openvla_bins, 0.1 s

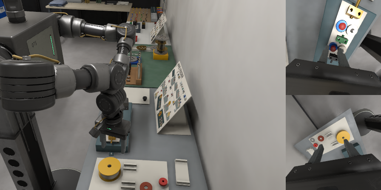R -105 187 793, -4 84 54, -95 -21 25, 66. L -133 127 1171, -4 84 54, -99 2 -11, 28. Camera 1705, 4 -84 -54

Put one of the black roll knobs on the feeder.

128 128 128 128 128 128 154 128 120 124 128 128 128 74
